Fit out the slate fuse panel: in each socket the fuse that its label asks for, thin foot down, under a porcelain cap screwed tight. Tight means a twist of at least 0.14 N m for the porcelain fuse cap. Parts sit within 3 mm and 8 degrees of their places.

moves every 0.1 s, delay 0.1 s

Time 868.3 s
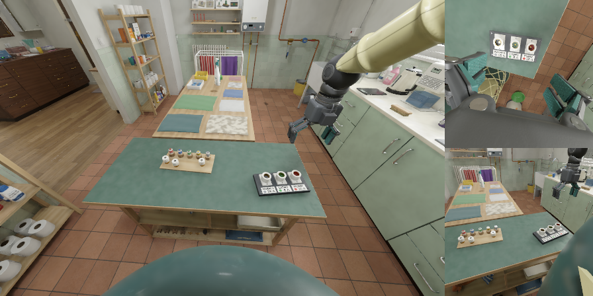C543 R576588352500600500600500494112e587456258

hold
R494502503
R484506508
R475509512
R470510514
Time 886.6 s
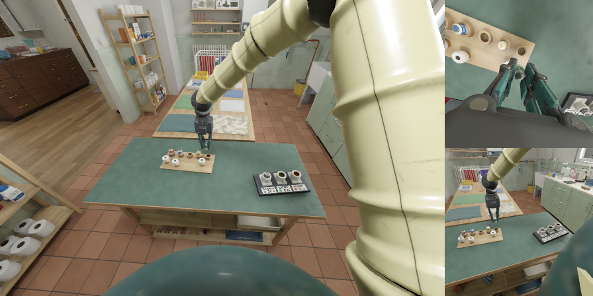C543 R480626390500600501600500493018e546491325

R547494485e535486486
R545495486e533488486
R544496486
R544496486
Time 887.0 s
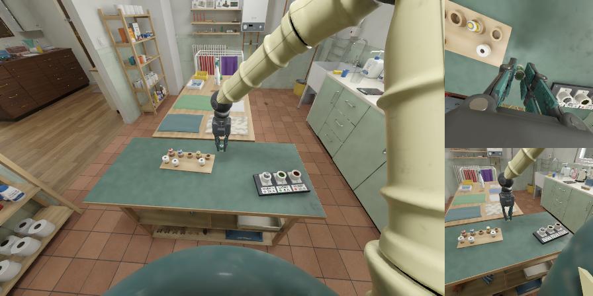C543 R500623384500600501600500493018e562485319

R544497486
R543498485e532492484
R542499484e532494484
R542500484
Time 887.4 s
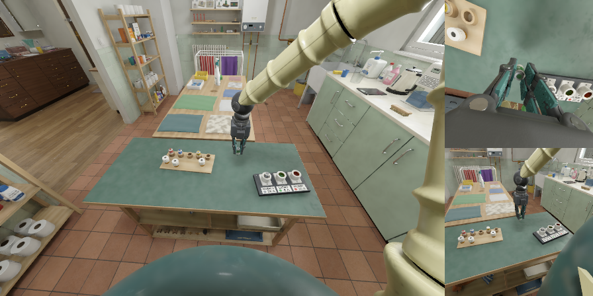C543 R520622377500600500600500494018e576481311

R543501485
R544502485
R546503484e532498482
R545503483e532499482
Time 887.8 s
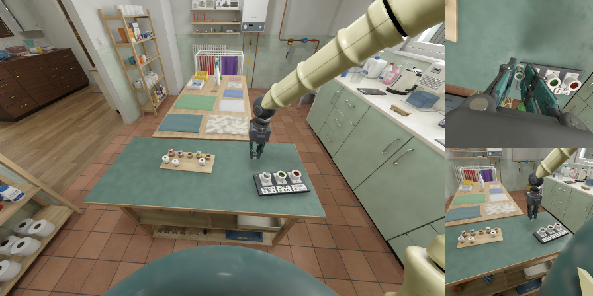C543 R539623370500600500600500494018e589478303

R542504483e528499481
R539504483e525499482
R536505484e523500483
R532506487
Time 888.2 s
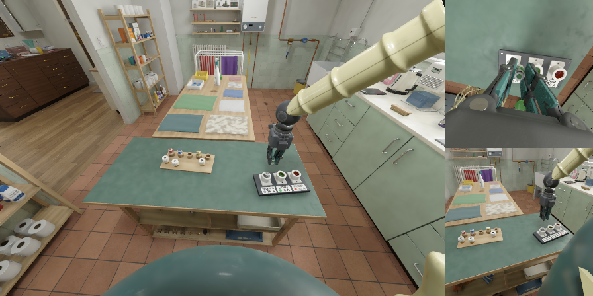C543 R558625363499600500600501493018e603478295

R526509490
R517512494
R509514498
R504509500
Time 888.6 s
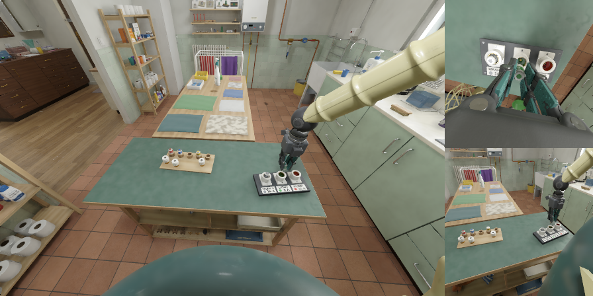C543 R570629358500600500600500493018e610479291

R501503500
hold
hold
R499504501
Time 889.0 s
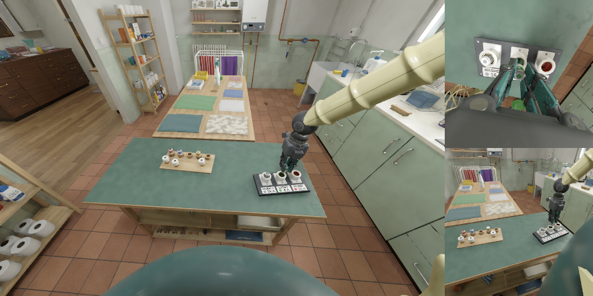C543 R571631358500600500600500493018e609480293

R499510501
R499513501
R499513501
R500512501e500506509
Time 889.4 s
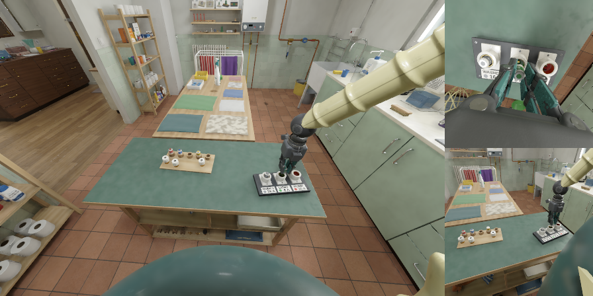C543 R571635358500600500600500493018e608481296

R500510500
R500505500
R499501499
hold
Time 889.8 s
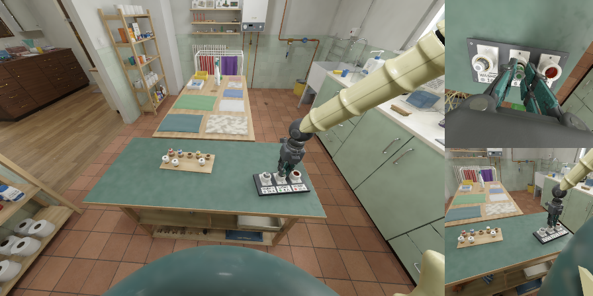C543 R571640358500600500600500493018e607483299

hold
R500501501
R500503501
R499504500
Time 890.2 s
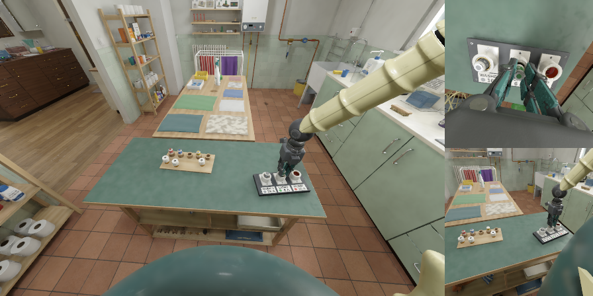C543 R571640358500600500600500493018e607483300

R499505499
R500505499
R500504500
R500502500
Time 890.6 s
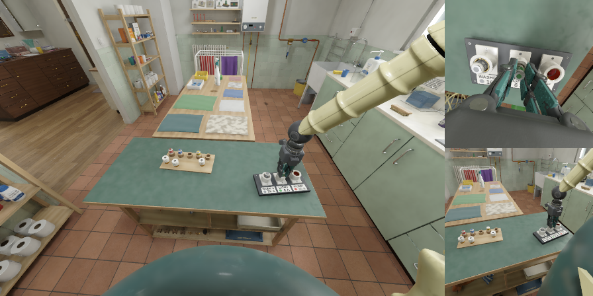C543 R571642358500600500600500493018e606484301

hold
hold
R499500500500500500520
hold
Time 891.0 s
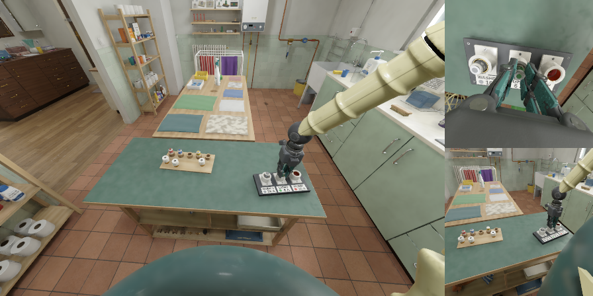C543 R571643358500600500600500493018e606484302

hold
hold
hold
hold
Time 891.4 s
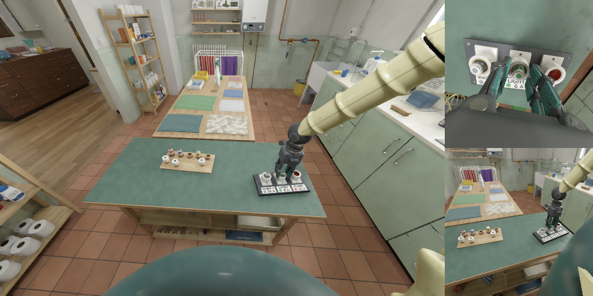C543 R571643358500600500600500493038e606484302

hold
hold
R500489500
R499479500
R495473501
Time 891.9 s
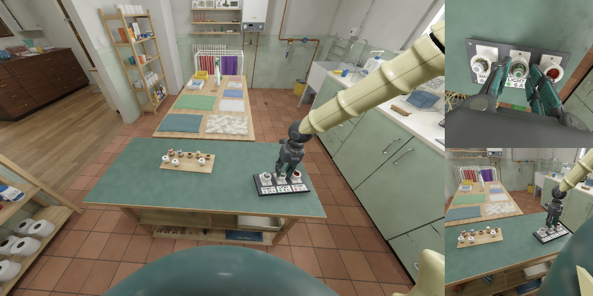C543 R571640358500600500600500494038e606484300

R489473503e503491485
R477479507e494494496
R465486510e482495508
R458491513e474497514
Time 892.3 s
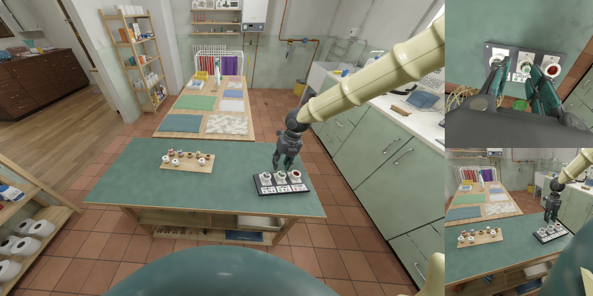C543 R563629361500600500600500493038e606480295

R454493514e471499516
R454494514e471500517
R454494515e471501518
R455495514e471502516
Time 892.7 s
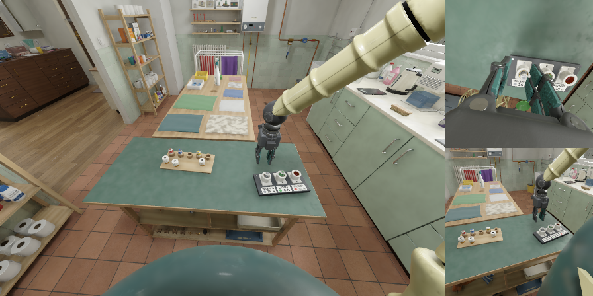C543 R544626367501600500600499493038e593479302

R455496513e472503515
R455496513e472504515
R455497513e471504515
R455499513e470506515
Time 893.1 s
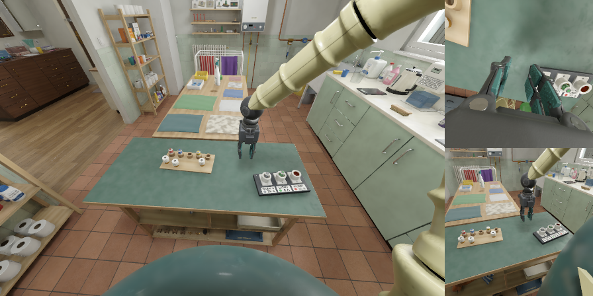C543 R523624373501600500600499493038e580480309

R456499514e471507515
R456500515e471509515
R456501516e470510515
R454501516e469512515
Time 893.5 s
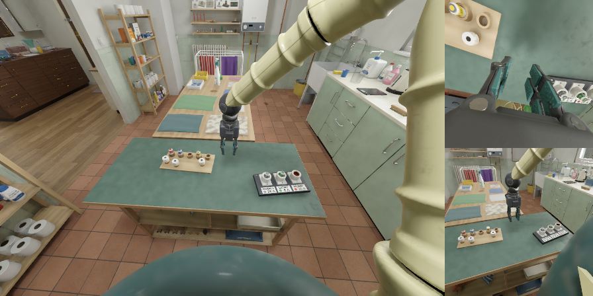C543 R504624379500600500600499493038e566483316

R451500516e467512514
R453501515e467513513
R454501513e469513512
R456502512
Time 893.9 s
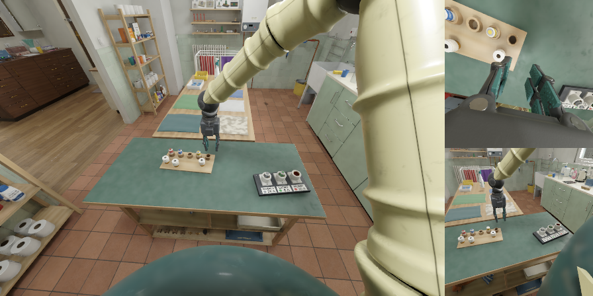C543 R483625386501600500600499493038e551488322

R456502512
R455502513
R453502513e468519510
R452503513e468521510
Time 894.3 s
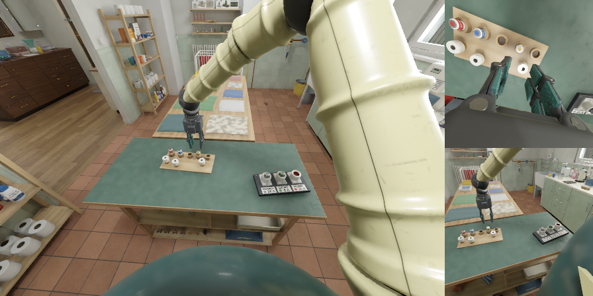C543 R463625392500600500600500493038e536495327

R453505513e467522509
R454507513e467524508
R456509515e474530513
R457511515e483538519
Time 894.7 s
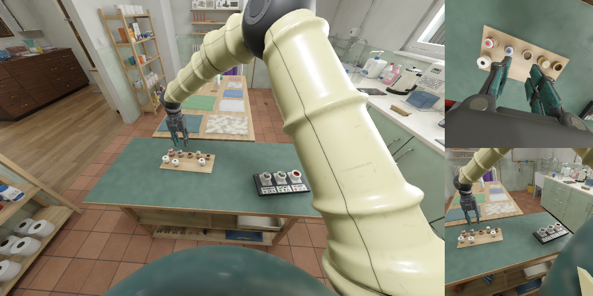C543 R442628398501600500600499494038e522505331

R460512514e488541520
R467515511e491541519
R474516508e491534514
R485519505e492524508
